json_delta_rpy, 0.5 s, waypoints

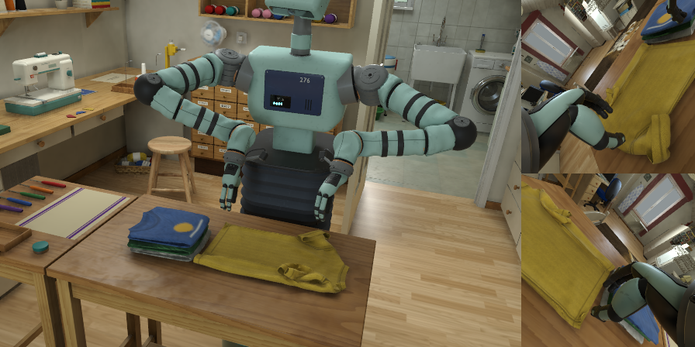R 369 -104 93, 2 0 -100, 100 -4 2, 36, tips 12 15 105, 18 64 106, 4 63 105. L 378 164 117, 2 -1 -100, -96 28 -2, 38, tips 13 -14 104, 18 -65 105, 3 -64 105. Base. Camera 1459 248 689, -89 -22 -40, -26 96 5

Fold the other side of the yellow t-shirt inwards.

{"right": {"position": {"x": -11.8, "y": 0.2, "z": -0.9}, "rotation": {"roll": 0.1, "pitch": 0.9, "yaw": 0.3}, "thumb": {"thumb_x": 0.0, "thumb_y": 0.1, "thumb_z": 0.0}, "index": {"index_x": 0.0, "index_y": -0.7, "index_z": 0.6}, "middle": {"middle_x": 0.1, "middle_y": -0.2, "middle_z": -0.1}}, "left": {"position": {"x": -9.5, "y": 1.1, "z": -0.2}, "rotation": {"roll": 0.4, "pitch": 1.1, "yaw": -0.9}, "thumb": {"thumb_x": 0.0, "thumb_y": -0.1, "thumb_z": 0.0}, "index": {"index_x": -0.3, "index_y": -0.5, "index_z": -0.2}}}
